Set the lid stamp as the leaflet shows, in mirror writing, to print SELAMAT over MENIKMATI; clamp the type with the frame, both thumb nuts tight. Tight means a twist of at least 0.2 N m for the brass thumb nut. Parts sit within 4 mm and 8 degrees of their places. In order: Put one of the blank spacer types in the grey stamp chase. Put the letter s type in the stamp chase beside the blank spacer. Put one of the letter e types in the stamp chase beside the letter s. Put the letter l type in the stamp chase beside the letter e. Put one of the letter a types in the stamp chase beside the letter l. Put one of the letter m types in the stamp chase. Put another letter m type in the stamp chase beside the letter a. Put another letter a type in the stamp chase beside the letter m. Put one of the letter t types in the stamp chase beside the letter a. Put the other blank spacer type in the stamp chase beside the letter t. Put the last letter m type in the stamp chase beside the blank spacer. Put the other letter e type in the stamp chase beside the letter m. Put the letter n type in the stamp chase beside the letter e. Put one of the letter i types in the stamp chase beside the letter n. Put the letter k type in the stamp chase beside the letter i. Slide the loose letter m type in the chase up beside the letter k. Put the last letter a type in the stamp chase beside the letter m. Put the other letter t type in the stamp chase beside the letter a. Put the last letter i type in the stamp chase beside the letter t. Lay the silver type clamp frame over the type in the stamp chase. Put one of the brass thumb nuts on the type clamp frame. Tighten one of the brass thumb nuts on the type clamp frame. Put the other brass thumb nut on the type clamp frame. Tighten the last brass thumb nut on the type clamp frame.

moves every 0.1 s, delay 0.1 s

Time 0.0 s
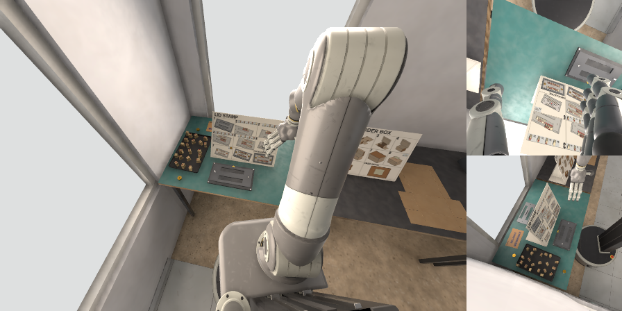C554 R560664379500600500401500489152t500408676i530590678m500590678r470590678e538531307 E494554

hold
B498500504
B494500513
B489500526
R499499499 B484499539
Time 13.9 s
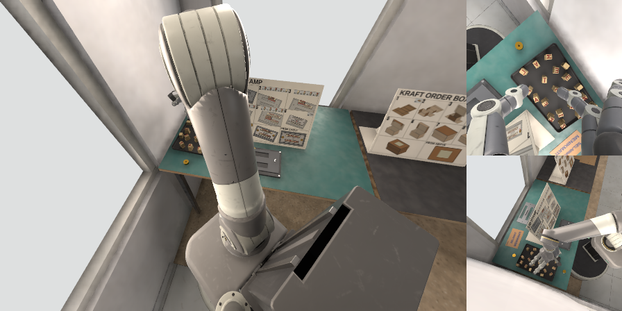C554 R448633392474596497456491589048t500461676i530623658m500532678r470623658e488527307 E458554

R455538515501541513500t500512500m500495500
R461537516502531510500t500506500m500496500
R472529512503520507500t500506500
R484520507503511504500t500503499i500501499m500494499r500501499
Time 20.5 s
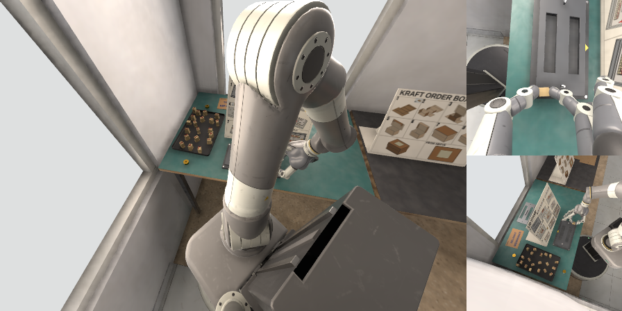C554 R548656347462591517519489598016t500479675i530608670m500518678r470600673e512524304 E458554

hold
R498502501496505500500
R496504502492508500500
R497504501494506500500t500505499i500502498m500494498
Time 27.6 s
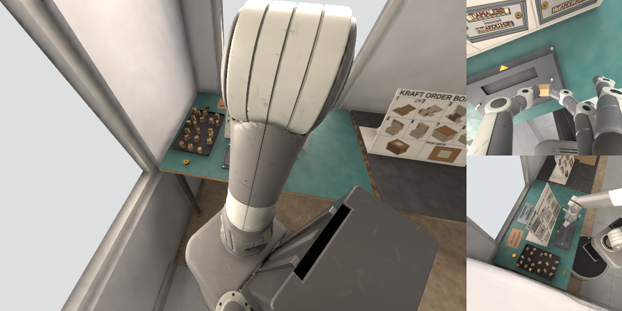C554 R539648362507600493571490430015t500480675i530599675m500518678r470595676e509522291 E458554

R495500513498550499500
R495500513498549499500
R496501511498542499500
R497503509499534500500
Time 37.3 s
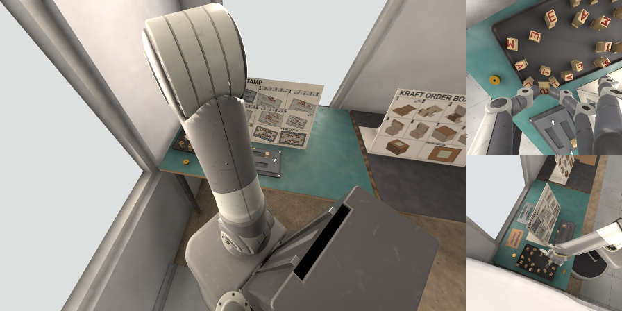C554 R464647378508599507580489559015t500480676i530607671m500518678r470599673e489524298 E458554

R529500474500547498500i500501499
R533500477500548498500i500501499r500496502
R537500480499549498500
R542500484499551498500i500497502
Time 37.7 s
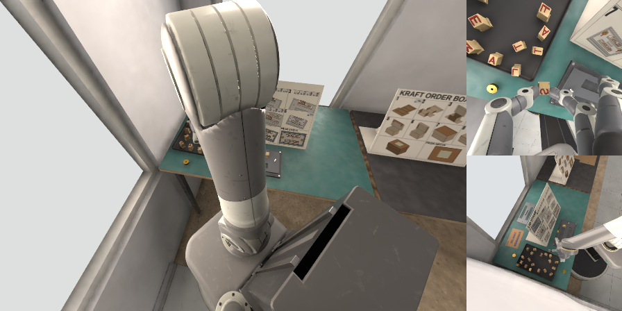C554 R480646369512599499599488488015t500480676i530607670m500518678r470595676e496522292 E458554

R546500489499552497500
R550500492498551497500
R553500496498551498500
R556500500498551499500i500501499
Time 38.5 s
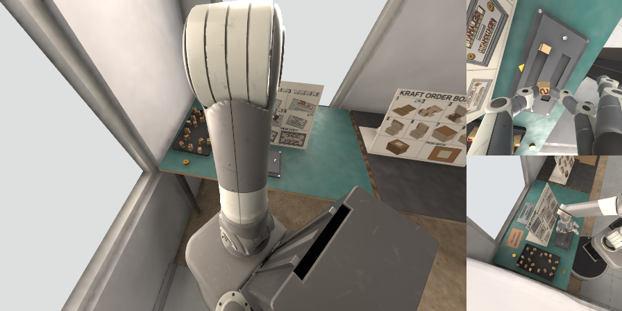C554 R524647368500598482502482402015t500480676i530605672m500518678r470594676e498524303 E458554

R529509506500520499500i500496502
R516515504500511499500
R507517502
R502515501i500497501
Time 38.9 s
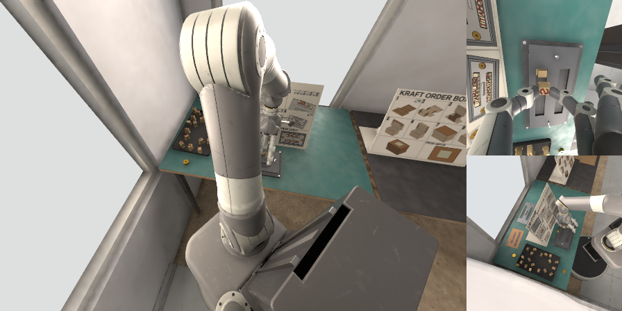C554 R533653370497598481481481404015t500480676i530601674m500518678r470594676e495528313 E458554

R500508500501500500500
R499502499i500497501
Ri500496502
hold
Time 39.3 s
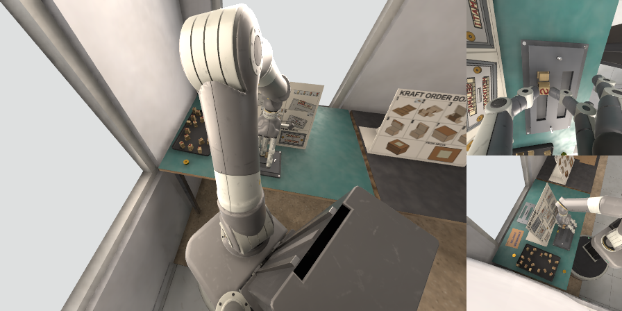C554 R533655370496598482481481404015t500480676i530597675m500518678r470594676e494528314 E458554

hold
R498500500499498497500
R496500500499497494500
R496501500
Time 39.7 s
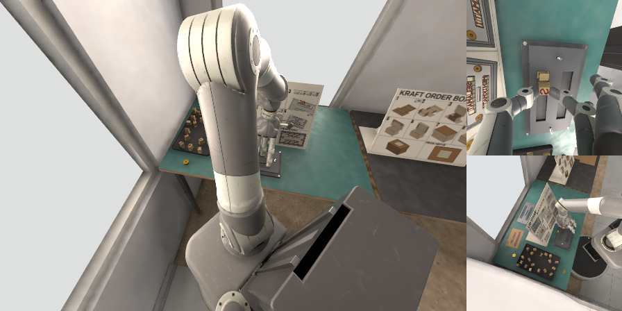C554 R532655370501598481482481403015t500480676i530595677m500518678r470594676e493528313 E458554

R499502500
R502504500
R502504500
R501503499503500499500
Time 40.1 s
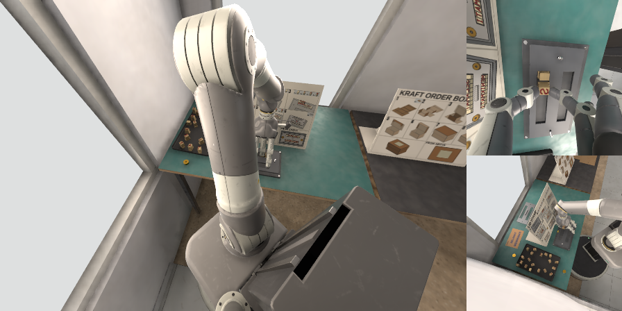C554 R532656370502598481483482403015t500480676i530595677m500518678r470594676e492529314 E458554

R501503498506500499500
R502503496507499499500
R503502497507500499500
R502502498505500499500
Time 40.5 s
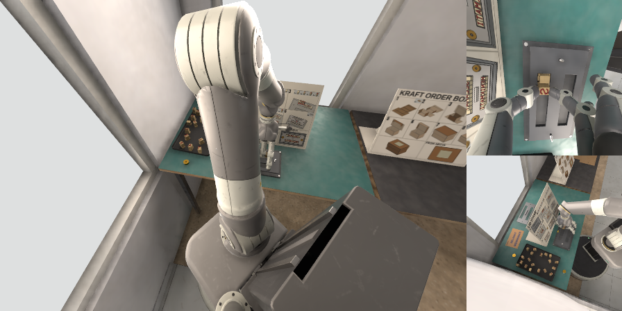C554 R533657369504599491483491402015t500480676i530595677m500518678r470594676e495526308 E458554

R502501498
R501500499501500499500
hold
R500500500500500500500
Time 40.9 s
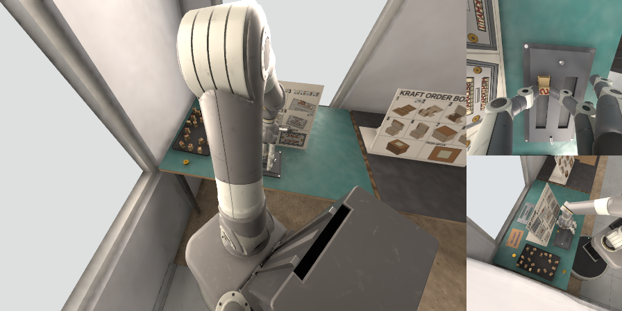C554 R533658369505600493483494402015t500480676i530595677m500518678r470594676e496525306 E458554

hold
hold
Rt500507498m500490497
R500501500t500502499m500497499
Rt500499500m500501500
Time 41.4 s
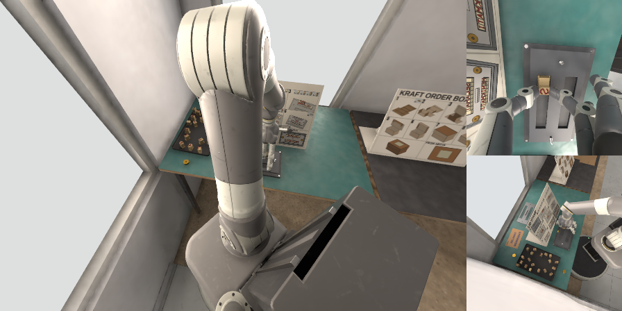C554 R533658369505600493483494402015t500480676i530595677m500518678r470594676e496526306 E458554

R500499500t500498500m500502500
Rt500496500m500503500
R500497499t500496500m500504500
R500490499i500502499r500502499
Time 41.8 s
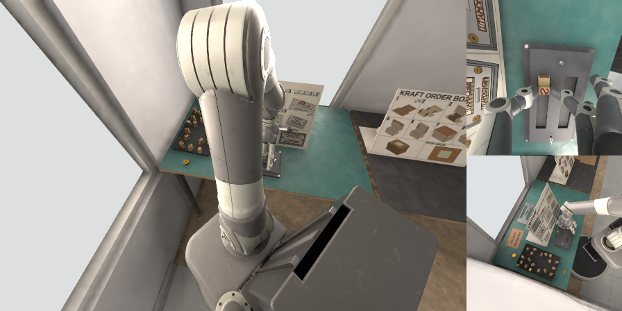C554 R533657369505600493483494402022t500476676i530595677m500521678r470594676e496525305 E458554

R499483500t500498500i500516491r500514493
R495481502500497500500t500498500i500517491r500520489
R488482504500492500500i500516490m500501500r500517490
R475489507499483499500i500515489r500515489
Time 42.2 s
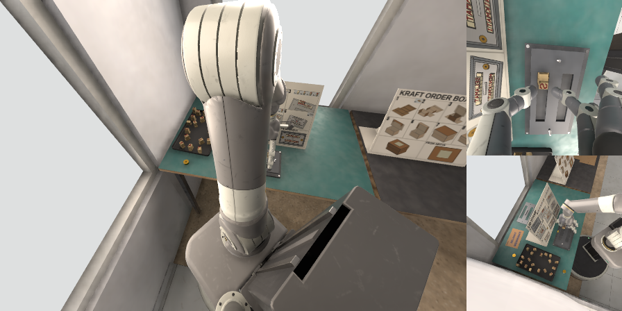C554 R532650369505600493486494401026t500474676i530609669m500524678r470609668e500523298 E458554

R462496511499474499500i500512491r500512491
R449500515500466499500i500510492r500509493
R440501517500460499500r500505496
R435500517501457498500
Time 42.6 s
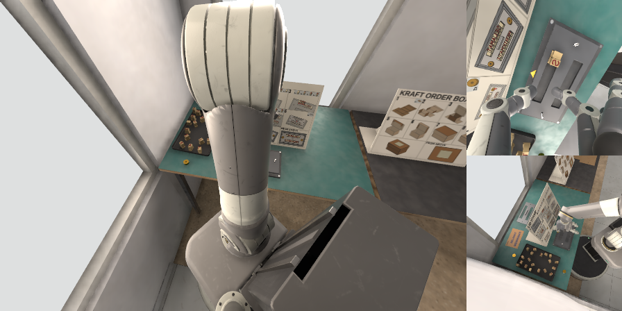C554 R513648375509600496530493405028t500473676i530623659m500524678r470623658e497523297 E458554

R434500518501455499500
R434500518501455500500i500501499
R435500519502456500500
R435500518502456500500
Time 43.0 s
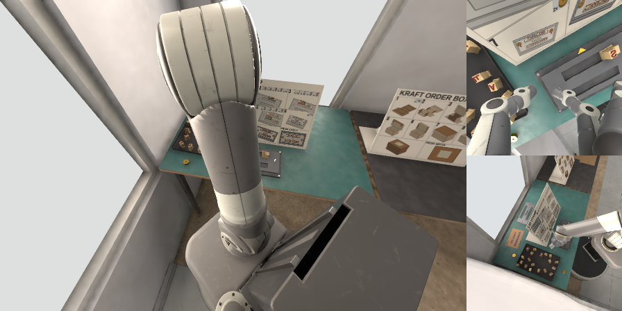C554 R480649384512599506588492453028t500473676i530624657m500524678r470624657e489525299 E458554

R436500518502456500500
R436500519502456501500
R438500518501458501500
R448501516501464501500
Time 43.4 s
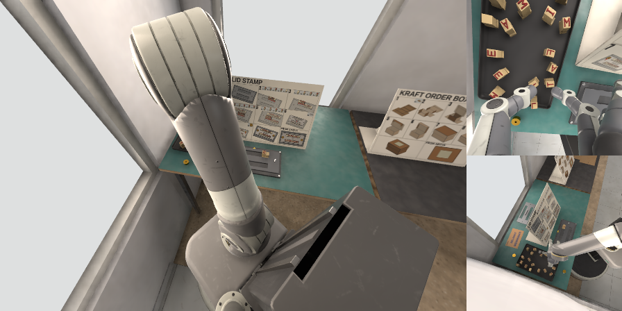C554 R455649391507599513599492511028t500473676i530625657m500524678r470624657e480528305 E458554

R459503513502472502500
R474505509501482502500
R486506505501490502500
R495504503501496502500
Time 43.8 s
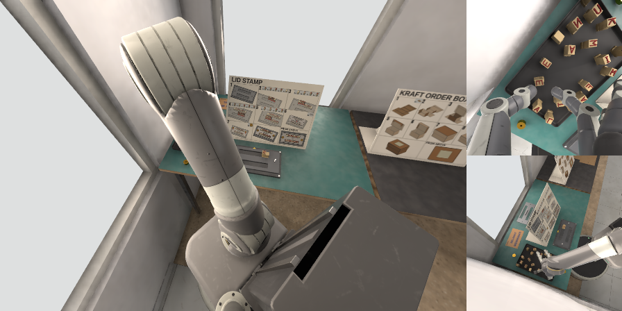C554 R439650395501599515588492547028t500473676i530625657m500524678r470624657e475531309 E458554

hold
hold
R500500500500500500500
hold
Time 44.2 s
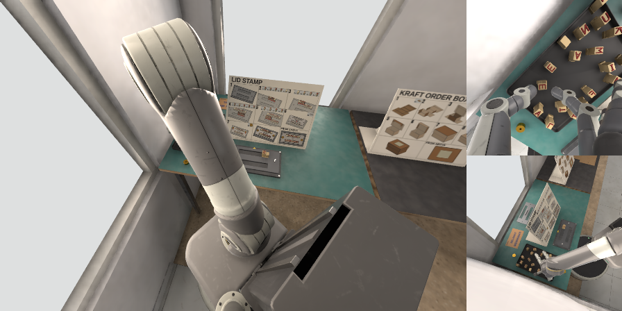C554 R438651396499599516587493549028t500473676i530625657m500524678r470624657e475531309 E458554

hold
R500501501496504500500
R499502501491508500500
R499503501489509500500
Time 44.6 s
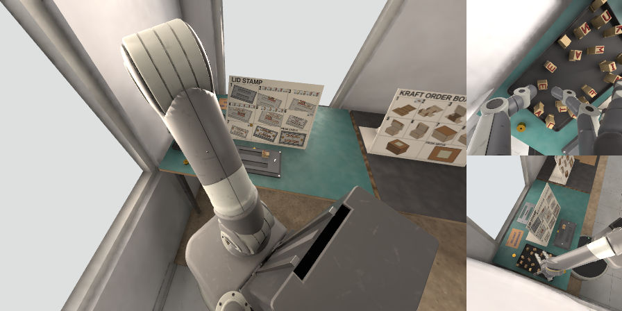C554 R438651396500600509590496544028t500473676i530625657m500524678r470624657e474533312 E458554

R499503501490508501500
R500506501494505501500
R501509500498502500500
R500512499
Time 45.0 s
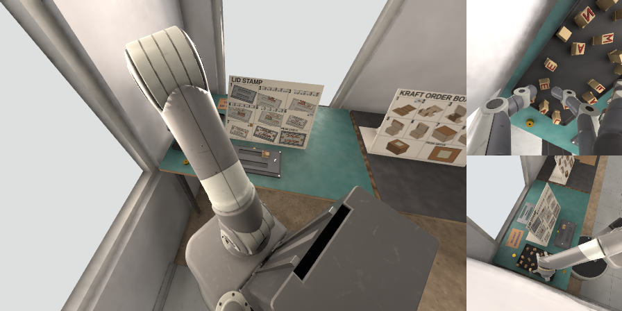C554 R437654396500600500593500537028t500473676i530625657m500524678r470624657e471536317 E458554

R500512500
R500511501
R500508500
hold
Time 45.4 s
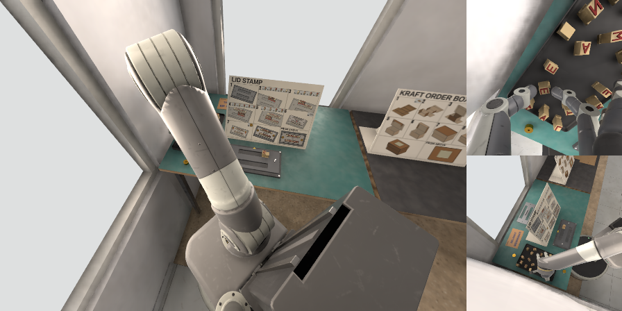C554 R437659396500600500593500537028t500473676i530625657m500524678r470624657e470538319 E458554

hold
hold
R500501500t500505500m500495500
hold
Rt500505500m500495500
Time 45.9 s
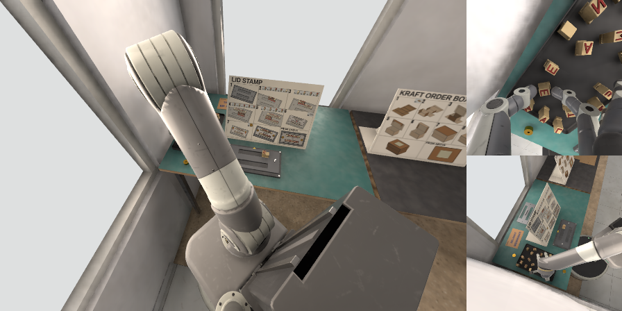C554 R437659396500600500593500537022t500476676i530625657m500521678r470624657e470538319 E458554

R500499500t500505500m500495500
R500498500t500505500m500495500
R500497500t500503499i500499501m500495498r500499501
R500490500t500506497i500493506m500489495r500494505
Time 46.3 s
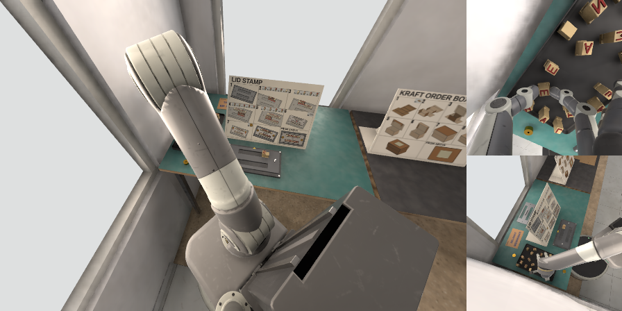C554 R437659396500600500593500537017t500479676i530625657m500519679r470624657e470537318 E458554

R501482500t500508496m500484493r500493506
R502475499500501500500i500492506m500486494r500492506
R505473498500504500500t500509497i500492506m500485495r500492506
R515481496500511499500i500492506r500492506
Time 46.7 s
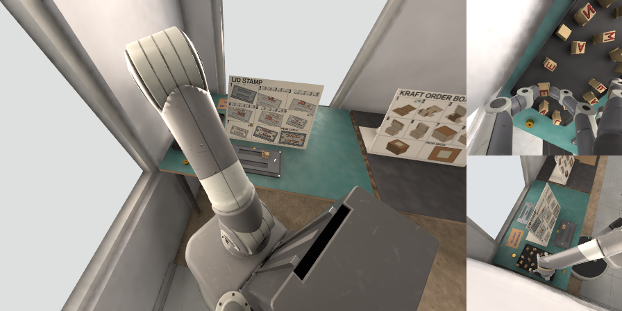C554 R438650396500600500594500535015t500479675i530617663m500518678r470616664e473534314 E458554

R528492492500518498500i500492505r500492505
R543498488500528498500i500492505r500492505
R554499485500536498500i500492505r500492505
R561499483499541497500i500492505r500492505
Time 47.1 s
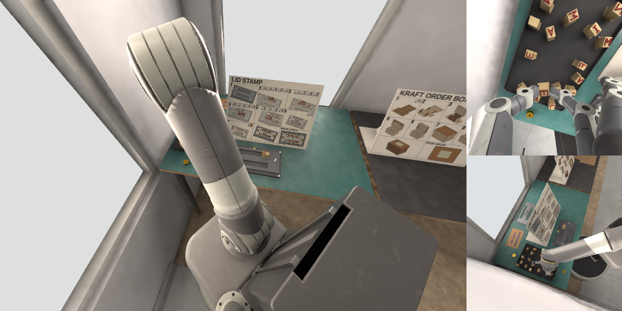C554 R456646391502600500600498493015t500479675i530606671m500518678r470606671e480529308 E458554

R564500482498544496500i500492505r500492504
R566500481498545496500
R567500482498545497500
R567500482497544497500i500499500m500486494r500496502
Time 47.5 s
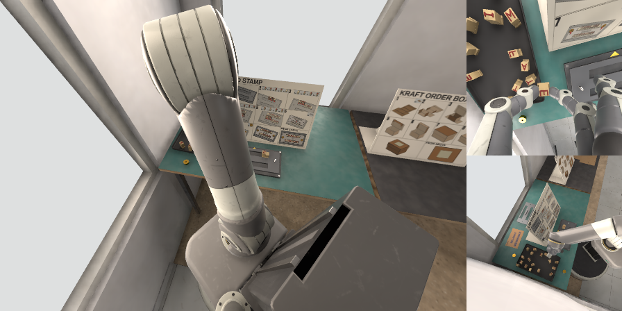C554 R481646384505600496579494438015t500479675i530599675m500518678r470598675e489525302 E458554

R567501482496544497500
R566500482496544498500
R564500483497543498500i500498501r500499500
R556501485497537498500
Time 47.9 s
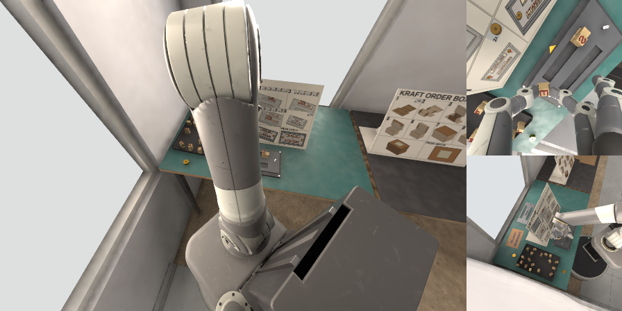C554 R511646376501599489522489403015t500479675i530598675m500517678r470595677e495524302 E458554

R544502488497529499500
R528509492498519499500
R516516496499510499500
R507517498
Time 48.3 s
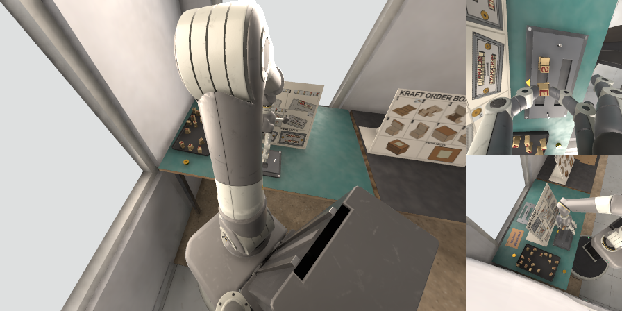C554 R528650371497599486482485403015t500479675i530596676m500517678r470594676e494526308 E458554

R502514500
R500508500500500500500
hold
hold
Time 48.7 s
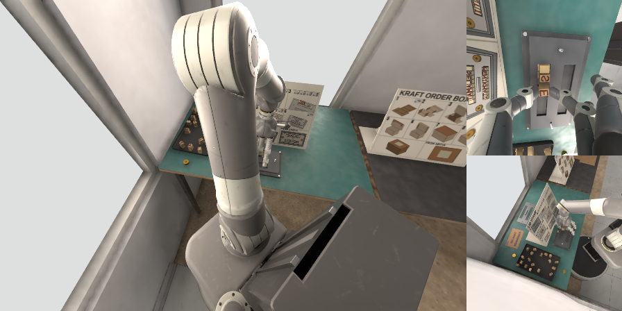C554 R529654371497599485481485403015t500479675i530596676m500517678r470594676e493527311 E458554

hold
hold
R500501500500507499500
R500501499500513499500
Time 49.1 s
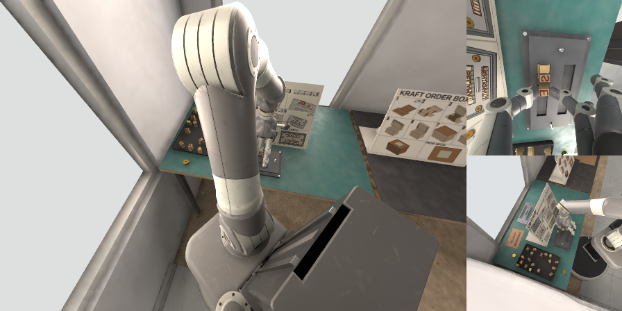C554 R529654371497599486480485403015t500479675i530596676m500517678r470594676e493527311 E458554

R499502499500510500500
R500503500
R501503501
R501503501
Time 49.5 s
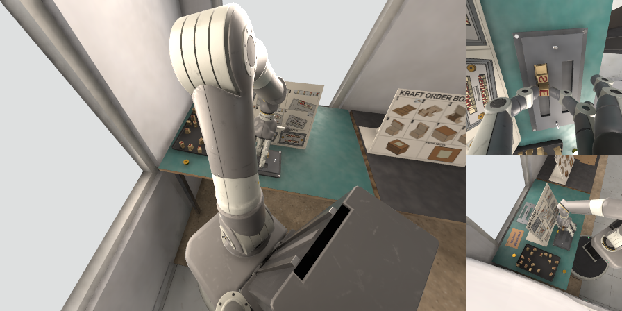C554 R528656370496599486468485406015t500479675i530596676m500517678r470594676e492528312 E458554

R501503499503500499500
R502504497506500499500
R502503496507500499500
R503502497507500498500
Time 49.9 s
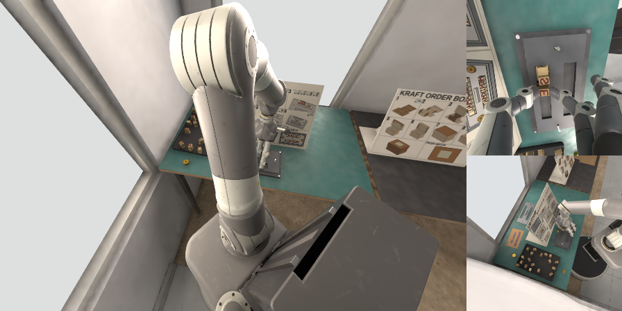C554 R529657370497600493468492405015t500479675i530596676m500517678r470595676e494526308 E458554

R502501498505500499500
R502501498
hold
hold
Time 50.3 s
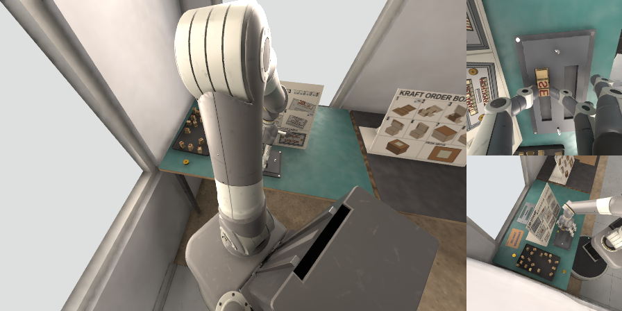C554 R530658369498600497468497405015t500479675i530596676m500517678r470595676e496525305 E458554

hold
R500501500t500505499m500493498
Rt500501500m500499500
Rt500498500m500501500
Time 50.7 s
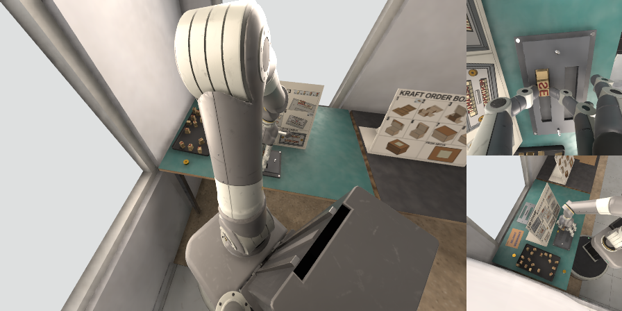C554 R530658369498600497468497405017t500479676i530596676m500519678r470595676e496525305 E458554

R500500500t500497500m500502500
R500499500t500496500m500503500
R500497500t500496500m500504500
R500490500t500498500i500507497m500504500r500507497
R500484500t500499500i500517490r500516491
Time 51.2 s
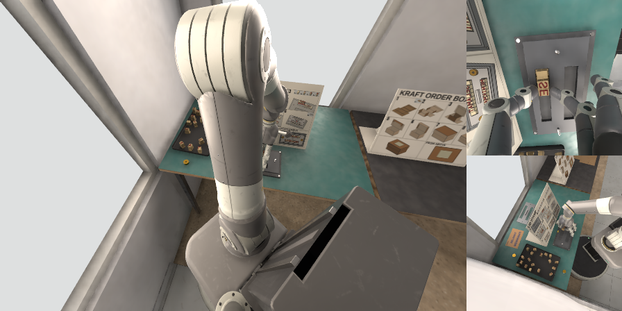C554 R530657369498600497468497405024t500475676i530596676m500522678r470595676e497524303 E458554

R497480500500496500500t500499500i500521487r500517491
R493481501500491500500i500518487r500516490
R486488501500482500500i500512491r500514490
R479496502500472500500r500512491
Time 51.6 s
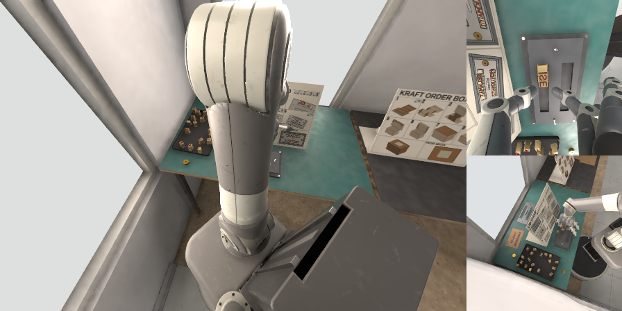C554 R527648370498600498483497401027t500474676i530618663m500524678r470616664e502522295 E458554

R471500503499462499500i500508493
R464501503499454499500i500505496r500504496
R461500503499450500500
R461500503500448500500r500501499
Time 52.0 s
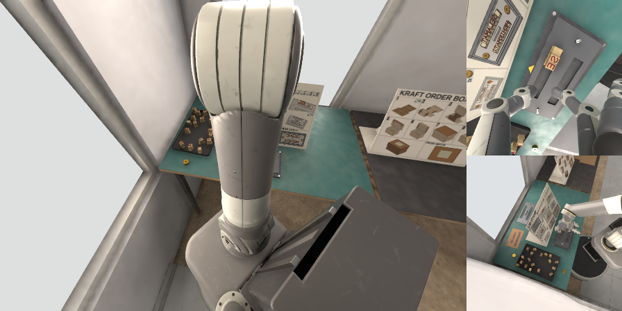C554 R512648371502600496549496413027t500473676i530624657m500524678r470623658e501522294 E458554

R461500503500449500500
R461500502499449500500
R461500503500449500500
R461500503500449500500
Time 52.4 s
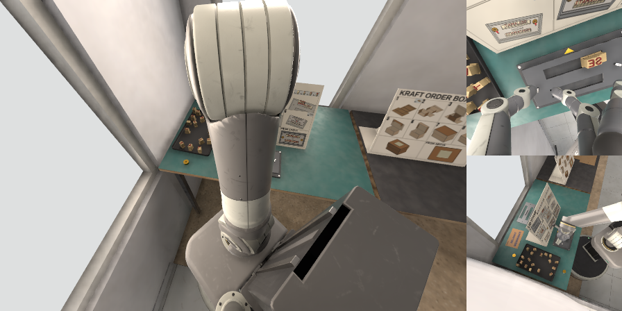C554 R495649372505600498596495474027t500473676i530624657m500524678r470625657e499522293 E458554

R461499503500448500500
R462500503500449500500
R462500503500449501500
R462500502500449501500
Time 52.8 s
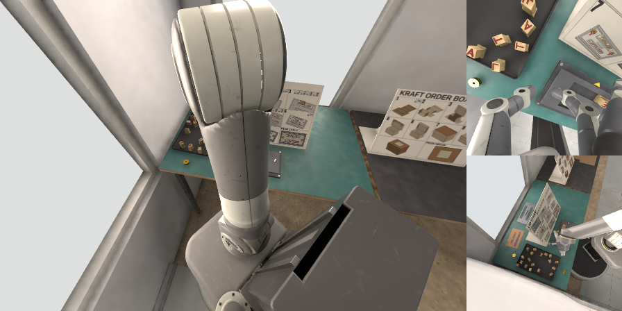C554 R480649373506600502590494543027t500473676i530624657m500524678r470625657e495523294 E458554

R462500503501450500500
R464500503501452500500
R469501502500458501500
R476502502500467501500
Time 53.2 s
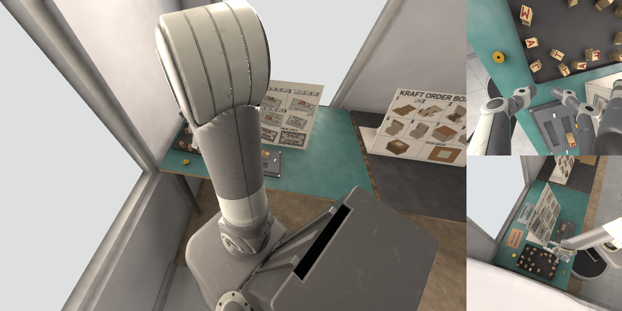C554 R463649374503600506536493593027t500473676i530625657m500524678r470625657e492523295 E458554

R485505502500479501500
R492507501500488501500
R497505500
hold
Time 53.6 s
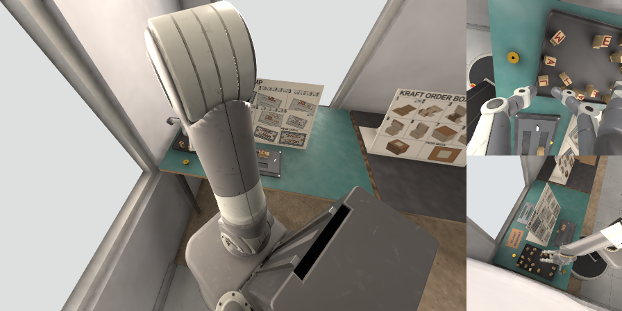C554 R457651375501600506507494600027t500473676i530624657m500524678r470625657e489524297 E458554

hold
hold
R500500500500500500500
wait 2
R501504500501499500500
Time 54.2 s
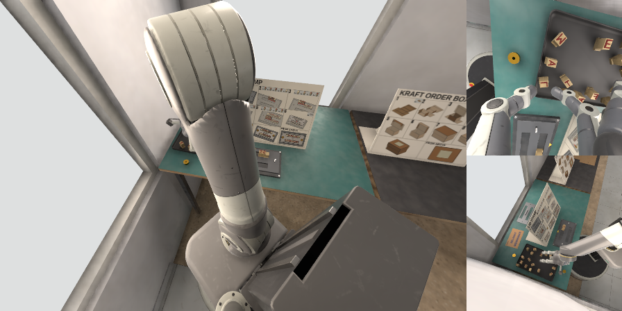C554 R457651375500600506507494600027t500473676i530625657m500524678r470625657e489524297 E458554

R501510501
R501514500
R500514501
R500512500
